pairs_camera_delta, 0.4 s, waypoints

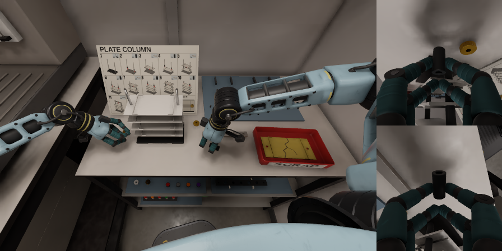R 78 67 581, -10 55 83, -46 71 -53, 12, tips 19 -14 131, 19 14 130, -19 5 128, -19 -7 128. L -255 36 617, 54 31 79, -37 -75 55, 12, tips 18 14 131, 19 -15 131, -19 -7 128, -19 6 128. Base. Camera 576, 0 -60 -80

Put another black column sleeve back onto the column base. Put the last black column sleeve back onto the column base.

R: position x=-27 y=-77 z=-64 rotation rx=+5.7 ry=-23.8 rz=+9.8 grip=-12 thumb thumb_x=+0 thumb_y=+9 thumb_z=-3 index index_x=+0 index_y=-15 index_z=-6 middle middle_x=+0 middle_y=-6 middle_z=-3 ring ring_x=+0 ring_y=+6 ring_z=-3 | L: position x=+1 y=-68 z=-91 rotation rx=-0.1 ry=+0.1 rz=+0.1 grip=-12 thumb thumb_x=+0 thumb_y=-10 thumb_z=-4 index index_x=+0 index_y=+17 index_z=-7 middle middle_x=+0 middle_y=+5 middle_z=-3 ring ring_x=+0 ring_y=-6 ring_z=-3 | base forward=+0 left=+0 turn_left=+0.0
